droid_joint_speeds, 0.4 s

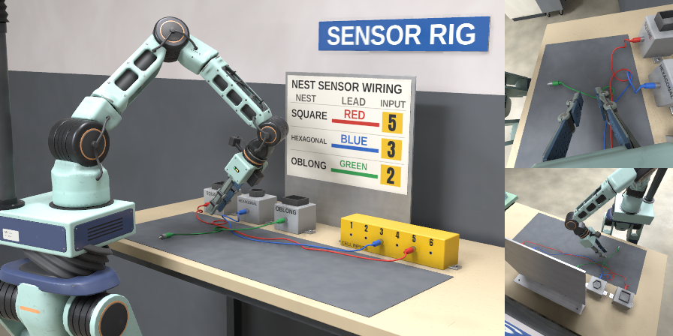R joints 10 45 -42 106 54 83 12, 400 -144 84, 5 64 -77, 100 -5 2, 30. Torso joints 381. Base. Camera -1170 -1140 517, 86 48 -17, 49 -87 0

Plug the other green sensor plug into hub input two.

[-0.20, 0.00, 0.04, -0.08, -0.33, 0.00, -0.27, 0.78, 0.001, 0.000, 0.000, 0.000]
